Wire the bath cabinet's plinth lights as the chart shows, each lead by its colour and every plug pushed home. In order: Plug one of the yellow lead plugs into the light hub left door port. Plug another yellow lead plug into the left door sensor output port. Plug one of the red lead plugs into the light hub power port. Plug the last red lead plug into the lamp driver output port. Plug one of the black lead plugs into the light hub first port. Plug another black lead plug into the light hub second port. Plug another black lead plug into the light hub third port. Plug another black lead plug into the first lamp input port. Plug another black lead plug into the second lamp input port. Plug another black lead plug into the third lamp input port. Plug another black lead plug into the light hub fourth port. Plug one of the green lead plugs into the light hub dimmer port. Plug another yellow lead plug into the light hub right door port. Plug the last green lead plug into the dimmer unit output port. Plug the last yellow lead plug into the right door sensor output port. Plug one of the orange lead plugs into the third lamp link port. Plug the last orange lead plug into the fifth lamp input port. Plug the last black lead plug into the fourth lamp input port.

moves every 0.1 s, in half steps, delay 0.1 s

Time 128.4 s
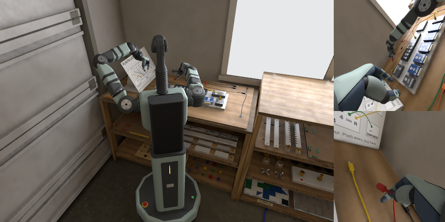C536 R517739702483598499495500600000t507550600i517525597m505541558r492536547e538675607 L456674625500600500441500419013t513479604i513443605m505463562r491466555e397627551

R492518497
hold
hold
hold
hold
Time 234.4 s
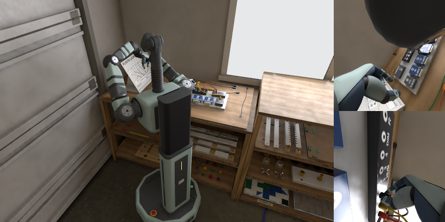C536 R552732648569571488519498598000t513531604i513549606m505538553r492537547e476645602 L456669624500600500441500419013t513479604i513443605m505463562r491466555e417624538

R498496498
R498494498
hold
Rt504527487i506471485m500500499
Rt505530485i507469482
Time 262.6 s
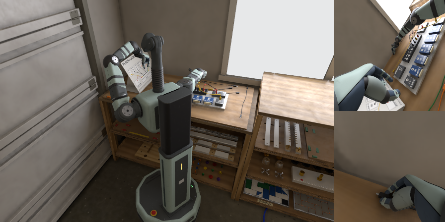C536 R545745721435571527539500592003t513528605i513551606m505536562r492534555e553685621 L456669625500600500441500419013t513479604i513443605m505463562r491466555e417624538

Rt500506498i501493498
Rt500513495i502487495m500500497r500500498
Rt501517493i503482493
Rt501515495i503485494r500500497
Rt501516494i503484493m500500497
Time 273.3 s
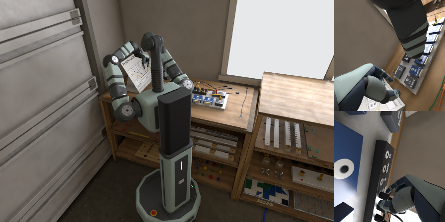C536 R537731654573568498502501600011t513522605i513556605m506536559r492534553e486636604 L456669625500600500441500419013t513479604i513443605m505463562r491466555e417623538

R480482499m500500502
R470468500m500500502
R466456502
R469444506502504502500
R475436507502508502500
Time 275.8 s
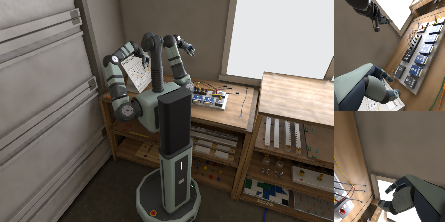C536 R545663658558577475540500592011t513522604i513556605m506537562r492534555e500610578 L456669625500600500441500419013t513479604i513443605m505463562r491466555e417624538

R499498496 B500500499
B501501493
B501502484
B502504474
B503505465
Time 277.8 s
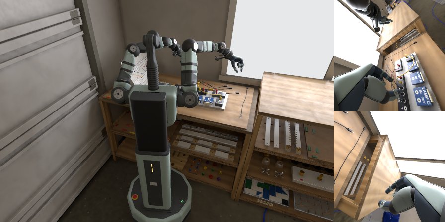C536 R617663581524577441593500538011t513522604i513556605m506537562r492534555e529610555 L531669619500600500401500484013t513479604i513443605m505463562r491466555e443624585

B505508441
B504507449
B504506456
B503505466
B502503474
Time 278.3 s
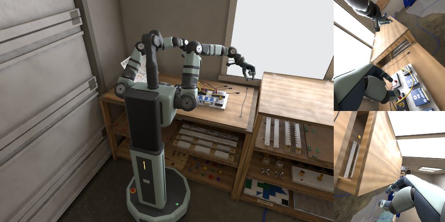C536 R625663553511577437598500518011t513522604i513556605m506537562r492534555e533610546 L548669608500600500400500505013t513479604i513443605m505463562r491466555e455623593

B501502484
hold
hold
hold
B500500499
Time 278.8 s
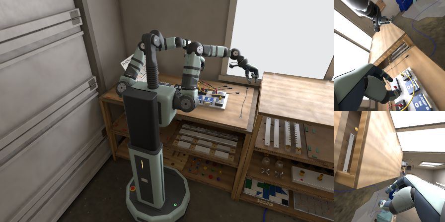C536 R626663545508577437599500512011t513522604i513556605m506537562r492534555e534610543 L552669605500600500401500510013t513479604i513443605m505463562r491466555e458623595

L496500501
L494498501 B500500498
L492498503500498500500 B500500497
L490498503 B500500495
L491500505500498500500 B500500494
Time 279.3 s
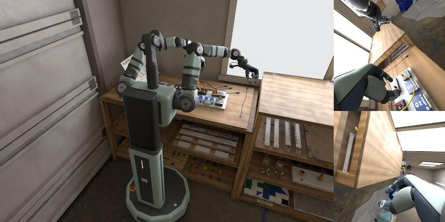C536 R626663545508577437599500512011t513522604i513556605m506537562r492534555e534610543 L552669605500600500401500510013t513479604i513443605m505463562r491466555e458623595

L491500505500498500500 B500501494
L489500507500496500500 B500501493
L485498510500496500500 B499500491
L483496510500496500500 B499500490
L485498508500496500500 B500500489
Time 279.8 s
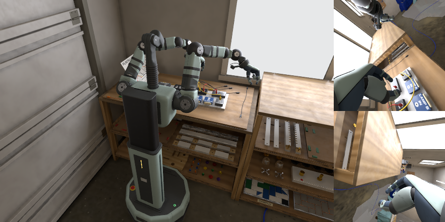C536 R627663540506577436600500509011t513522604i513556605m506537562r492534555e535610541 L552669605499600500401499510013t513479604i513443605m505463562r491466555e458623597

L483498510500496500500 B500500488
L482500516500494500500 B500501488
L482498516500494500500 B499501487
L480498515500494500500 B499501486
L478498517502494500500 B499500484
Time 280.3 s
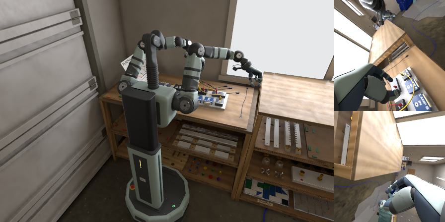C536 R627663533503577436600500505011t513522604i513556605m506537562r492534555e535610538 L552669605499600500400499510013t513479604i513443605m505463562r491466555e458622599

L478498517502494498500 B500500483
L478500519500494500500 B500500483
L476500521500492500500 B500501483
L474498521500492500500 B499501481
L473496522500492500500 B499501480
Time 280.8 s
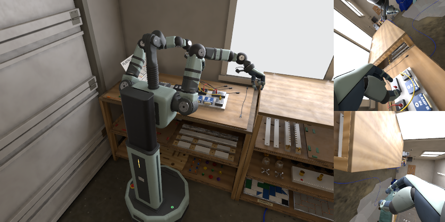C536 R628663523499577436600500499011t513522604i513556605m506537562r492534555e536610534 L552669605499600500400499510013t513479604i513443605m505463562r491466555e457621601

L472498520500492500500 B499501480
L473500522500492500500 B499501480
L473500526500492500500 B499500479
L471498526500492500500 B500500478
L471498524500490500500 B500501477
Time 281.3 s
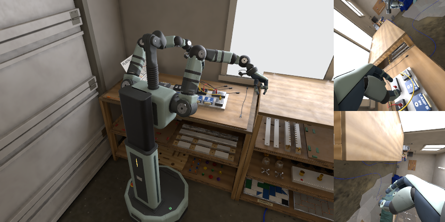C536 R627663511494577437600500491011t513522604i513556605m506537562r492534555e537610528 L552669605500600500400500510013t513479604i513443605m505463562r491466555e457621604

L469500524500490500500 B499501477
L467498528500490500500 B499501477
L467498528500490500500 B499501476
L469498526500490500500e478506515 B499501475
L469498528500490500500 B499501475
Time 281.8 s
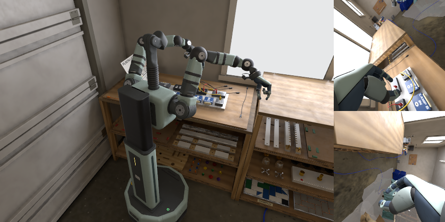C536 R625663497489577437598500482011t513522604i513556605m506537562r492534555e537610522 L552669605500600500400500510013t513479604i513443605m505463562r491466555e457620608

L469500526500490500500 B499501475
L467500528500490500500 B499501475
L465498529500490500500 B499501475
L467498528500490500500 B500501475
L467500528500490500500 B500501474
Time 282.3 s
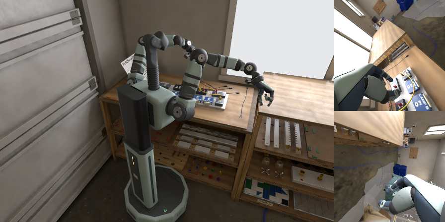C536 R622663482483577439596500473011t513522604i513556605m506537562r492534555e537610516 L552669605500600500400500510013t513479604i513443605m505463562r491466555e457621613

L468500530500490500500 B499501474
L467498528500490500500 B499501475
L467496526502490500500 B499501475
L467498526502490500500 B499501475
L467500528500490500500 B499500474
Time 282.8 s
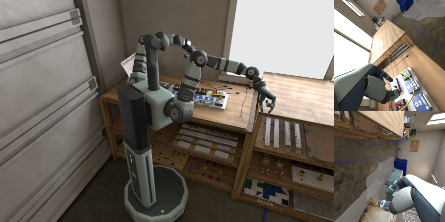C536 R618663468477577440593500464011t513522604i513556605m506537562r492534555e536610509 L552669606500600500400500510013t513479604i513443605m505463562r491466555e458621616

L469498528500490500500 B499500475
L471500528500490500500 B499501476
L469500528500490500500 B499501475
L467498526500490500500 B500501476
L469498526500490500500 B500501477
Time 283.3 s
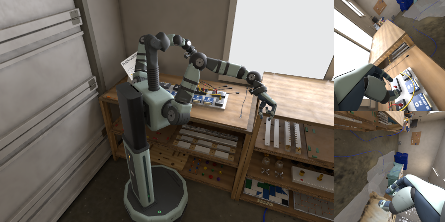C536 R612663454472577443590500456011t513522604i513556605m506537562r492534555e534610503 L552669605500600500400500510013t513479604i513443605m505463562r491466555e459622620

L471498526500490502500e479508513 B499501477
L471500526500492502500 B499501477
L471500524500492500500 B499501477
L471500524500492500500 B499501478
L474498521500492500500 B499501479
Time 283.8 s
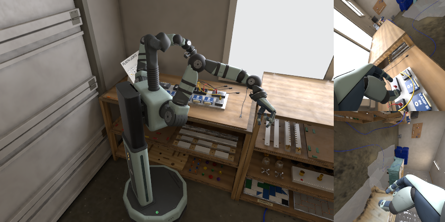C536 R605663442467577446585500448011t513522604i513556605m506537562r492534555e532610497 L552669606500600500400500510013t513479604i513443605m505463562r491466555e460624624

L474498521500492500500 B500500480
L474498521500492500500 B500500480
L478498521500492500500 B499501481
L478500519502492500500 B499501482
L474498519502492500500 B499501482
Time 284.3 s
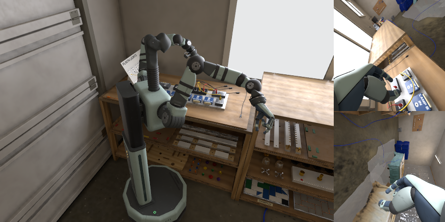C536 R598663430462577448581500441011t513522604i513556605m506537562r492534555e529610491 L552669605500600500400500510013t513479604i513443605m505463562r491466555e462626627

L476498519500494500500 B500500483
L480500517500494500500 B500500484
L484500514500494500500 B500501486
L484498514500494500500 B499501486
L482498514500494500500 B499500487
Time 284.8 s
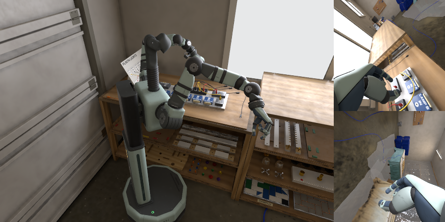C536 R593663423460577451577500437011t513522604i513556605m506537562r492534555e528610488 L552669605500600500400500510013t513479604i513443605m505463562r491466555e463627628

L481498512 B499500488
L485498510500496500500 B500501489
L487500512500496500500 B500501490
L489500511500496500500 B500500491
L489498507 B500500492
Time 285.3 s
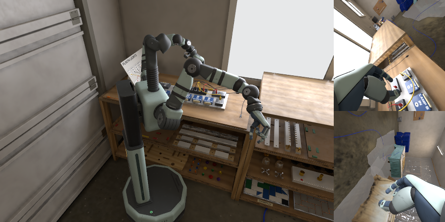C536 R588663418457577453574500433011t513522604i513556605m506537562r492534555e526610485 L552669606500600500400500510013t513479604i513443605m505463562r491466555e464629630

L489498505500496500500 B500500493
L491498505 B500500494
L493498505 B500500495
L494498503 B500500496
hold
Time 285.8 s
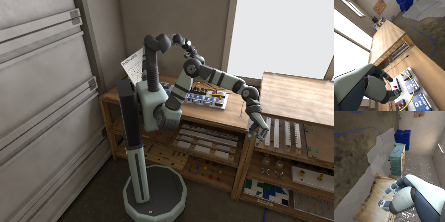C536 R585663415456577453573500432011t513522604i513556605m506537562r492534555e525610484 L552669605500600500400500510013t513479604i513443605m505463562r491466555e465630631

L496500501500498500500 B500500499
hold
hold
hold
L504500503500494498500
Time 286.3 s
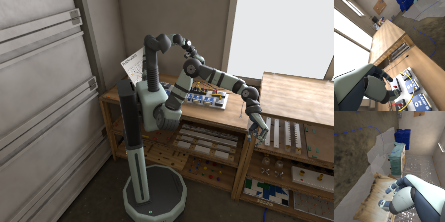C536 R585663414456577454573500431011t513522604i513556605m506537562r492534555e525610484 L552669605500600499400500510013t513479604i513443605m505463562r491466555e465630631

L513502510498486498500t500494499i500505499m500500499e515504504
L520506518496478497500t500499500i500501500m500501500
L525506523496472497500t500495499i500505499m500500499e523504503
L530506526495468495500t500502500i500499500m500500501
L530506528495464495500
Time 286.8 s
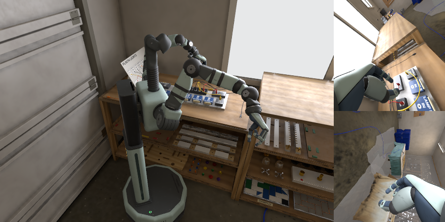C536 R585663415456577454573500431011t513522604i513556605m506537562r492534555e525610484 L557670610502600496400502491008t513475604i513446605m505464562r491466555e468631632

L530508530495464495500i500498501
L530510532495464495500
L532512532493464495500
L534510532493464495500
L534508528495464495500
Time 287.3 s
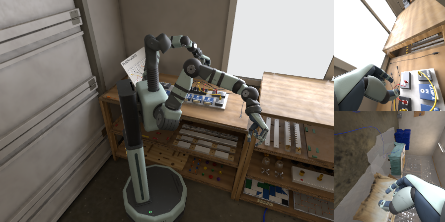C536 R585663414456577454573500431011t513522604i513556605m506537562r492534555e525610484 L567673618509599492409505459011t513477604i513444606m505464563r491466555e475629630

L532506528495462495500
L532508528495464493500
L532508528495464493500
L534508530495464495500
L534508532495464495500
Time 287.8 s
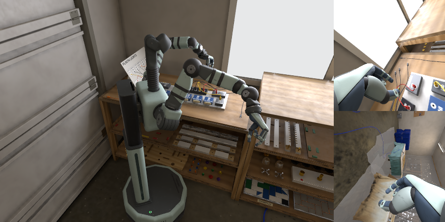C536 R585663414456577454573500431011t513522604i513556605m506537562r492534555e525610484 L576675626517598491428506431011t513477604i513444606m505464563r491466555e484627626

L532508532495464495500
L530508532493464495500
L530508530493464495500
L530508530495464495500e552502465
L530508530495464495500
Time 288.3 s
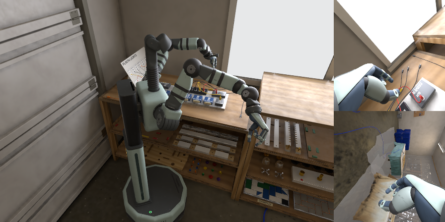C536 R585663414456577454573500431011t513522604i513556605m506537562r492534555e525610484 L586678635523597492455504411011t513477604i513444606m505464563r491466555e496627619

L532508528495464495500
L530506526495466495500e561514456
L527504525495468495500
L521502522498476496500
L514504516498482496500
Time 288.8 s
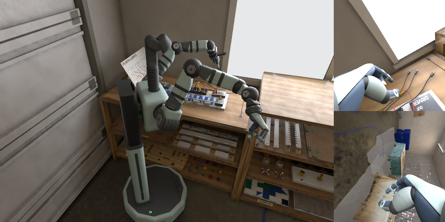C536 R585663414456577454573500431011t513522604i513556605m506537562r492534555e525610484 L595680643529596496485500401011t513477604i513444606m505464563r491466555e511630609

L505502507500490498500
hold
L496498501
hold
hold
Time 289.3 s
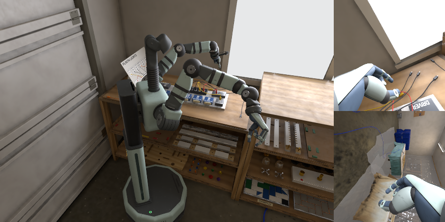C536 R585663414456577454573500431011t513522604i513556605m506537562r492534555e525610484 L596680644530595497491500400011t513477604i513444606m505464563r491466555e515633606

hold
hold
L498498496
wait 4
L494500503 B500500499
L491500505 B500500497
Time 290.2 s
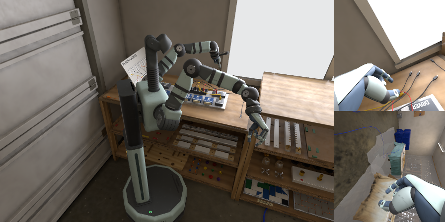C536 R585663414456577454573500431011t513522604i513556605m506537562r492534555e525610484 L596680644530595497491500400011t513477604i513444606m505464563r491466555e515633605

L487498508500498500500 B500500495
L485498510500496500500 B500500493
L482498514500496500500 B500500491
L478498519500496498500 B499500490
L474498521500494498500 B499500488
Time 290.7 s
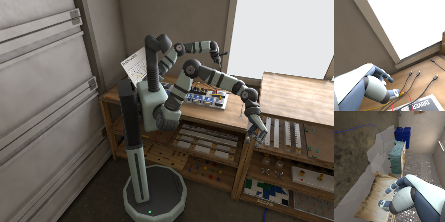C536 R583663411455577455571500429011t513522604i513556605m506537562r492534555e524610483 L596680644530595497491500400011t513477604i513444606m505464563r491466555e515632606

L471500524500494500500 B500501486
L469498526500494500500 B500501484
L470500530500494500500 B499500483
L466500533500492500500 B499500482
L462496533500492500500 B500500480
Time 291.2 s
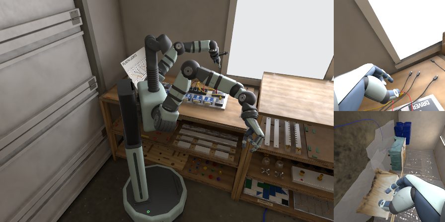C536 R576663405453577457567500426011t513522604i513556605m506537562r492534555e522610479 L596681644531595497491500400011t513477604i513444606m505464563r491466555e515631609

L458498536500492500500 B500501479
L459500540500490500500 B499501478
L457500542500490500500 B499500477
L455498540500490500500 B499500477
L455496540500490500500 B499501476
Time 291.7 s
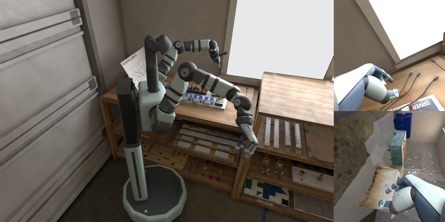C536 R566663397449577461561500420011t513522604i513556605m506537562r492534555e519610475 L596681645531595497491500400011t513477604i513444606m505464563r491466555e515630612

L455498540500490500500 B499501476
L453500544500490500500 B500500475
L455500542500490500500 B500500476
L457498540500490502500 B499501476
L455498540500490500500 B499501476
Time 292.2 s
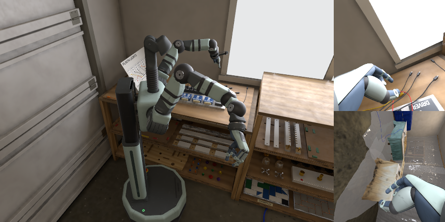C536 R554663388446577466553500415011t513522604i513556605m506537562r492534555e514610470 L596680645531595497492500400011t513477604i513444606m505464563r491466555e515630615

L455498540502492500500 B499500476
L455498540502492500500 B500500477
L460498535500492500500 B500501478
L460498537500490500500 B499501478
L462500535500490500500 B499500479
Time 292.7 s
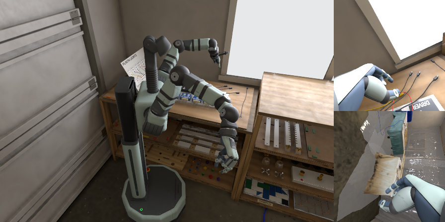C536 R542663381443577471546500411011t513522604i513556605m506537562r492534555e510610466 L596680645531595497491500400011t513477604i513444606m505464563r491466555e516630618

L464498531500492500500 B500500481
L467496528500494500500 B500500483
L471498528500494500500 B499500484
L471500526500494500500 B499500486
L473498522500494500500 B500501487
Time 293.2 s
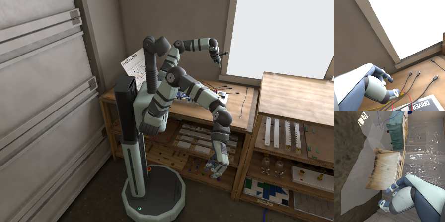C536 R532663375441577475539500408011t513522604i513556605m506537562r492534555e505610463 L596680644531595497491500400011t513477604i513444606m505464563r491466555e516632619

L478498517 B500501489
L484500514500496500500 B500500490
L485498512 B500500492
L487496508502498500500 B500500494
L491498505
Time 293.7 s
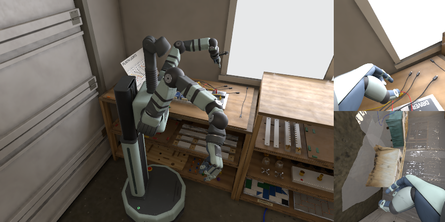C536 R527663373440577477536500407011t513522604i513556605m506537562r492534555e503610462 L596680644531595497491500400011t513477604i513444606m505464563r491466555e517633620

L494498503500498500500 B499500499
hold
hold
hold
hold
L503510506499498496500e502500500
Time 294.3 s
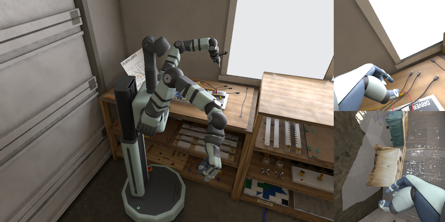C536 R526663373440577477536500407011t513522604i513556605m506537562r492534555e503610461 L596680645531595497491500400011t513477604i513444606m505464563r491466555e517633620

L510522515501494492500e504502499
L517536524502492486500e506504499
L522548529502490484500
L526554533502488482500
L531558534501486480500
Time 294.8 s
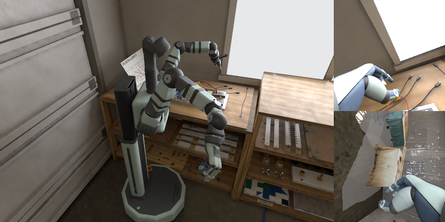C536 R526663373440577477536500407011t513522604i513556605m506537562r492534555e503611462 L600688650539592500497501400011t513477604i513444606m505464563r491466555e517635621

L531558536501486478500
L527560535501488478500
L527560535501488478500
L529556535501486478500
L528552533501486480500
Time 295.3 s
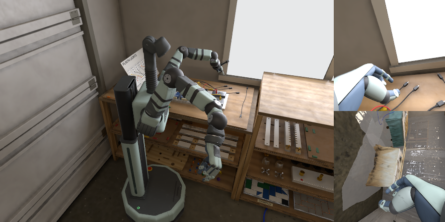C536 R526663373440577477536500407011t513522604i513556605m506537562r492534555e503610462 L610706661557582507511501401011t513477604i513444606m505464563r491466555e524647625

L524550529502488482500
L519538522502492486500
L514526516502494488500
L507512507
hold
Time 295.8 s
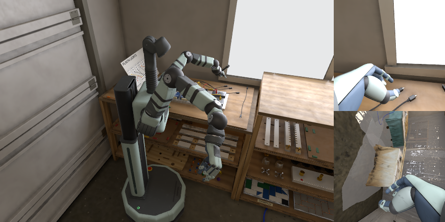C536 R527663373440577477536500407011t513522604i513556605m506537562r492534555e503610462 L617717668567573513520500402011t513477604i513444606m505464563r491466555e530654624

hold
hold
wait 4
L496496499
L492496501500498500500 B500500498
L489496505 B500500496
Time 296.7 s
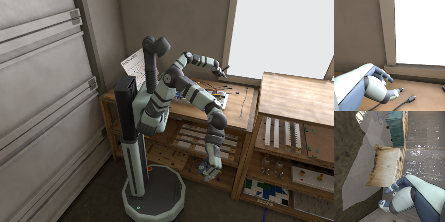C536 R526663373440577477536500407011t513522604i513556605m506537562r492534555e503610462 L617717668567573513520500402011t513477604i513444606m505464563r491466555e530654624

L485496510500498500500 B500501494
L482498514500496500500 B500501493
L478498517500496500500 B499501491
L473498522500496500500 B499501489
L469496522500494500500 B499501487
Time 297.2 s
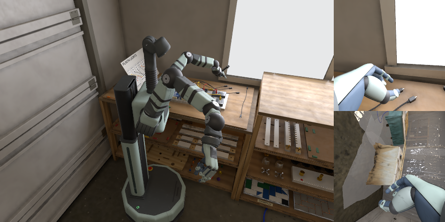C536 R523663372440577479533500406011t513522604i513556605m506537562r492534555e501610461 L617717668566573514520500402011t513477604i513444606m505464563r491466555e530654625

L467496526500494500500 B500501486
L465498529500494500500 B499501484
L462498531500492500500 B499502483
L458498534502492500500 B499502482
L456496536502492498500 B499502482
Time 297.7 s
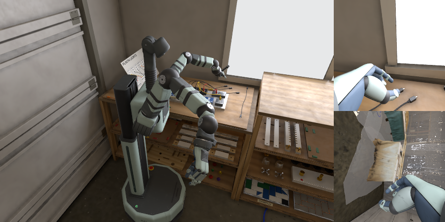C536 R514663369439577482528500404011t513522604i513556605m506537562r492534555e498611460 L616717668566574514521500402011t513477604i513444606m505464563r491466555e529655626

L456496536500492500500 B499502481
L454496536500492500500 B499502480
L454498536500492500500 B499501480
L456498536500492500500e479488509 B499501480
L456498536500492500500e493462491 B499502480
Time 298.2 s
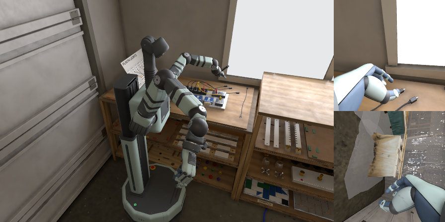C536 R502663367438577487521500402011t513522604i513556605m506537562r492534555e493611458 L616717669567573514521500402011t513477604i513444606m505464563r491466555e527657629

L454496536500492500500e498452482 B499502480
L454498538500492500500e500458482 B499502481
L456496536500492500500e500464484 B500502481
L458498534500492500500e500472486 B499502482
L462498531500492500500e499480490 B499501483
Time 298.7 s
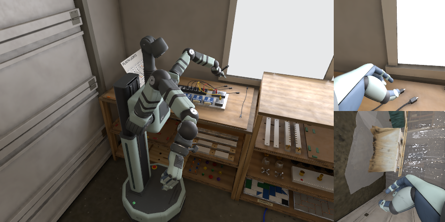C536 R491663365437577491513500401011t513522604i513556605m506537562r492534555e488610457 L616717669567573514521500402011t513477604i513444606m505464563r491466555e533647621

L462498531500492500500e499482492 B499501484
L465496529502494500500 B500502485
L471498524500496500500e499490494 B499502487
L474498521500496500500 B499501488
L476496517500496500500e499492494 B500501490
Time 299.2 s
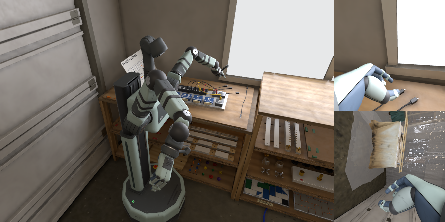C536 R482663365436577495508500400011t513522604i513556605m506537562r492534555e484610456 L616717669566573514521500402011t513477604i513444606m505464563r491466555e538642616

L479496513500496500500 B500501492
L485498510 B500500494
L489498507500498500500 B500500496
L491496505 B500500498
hold
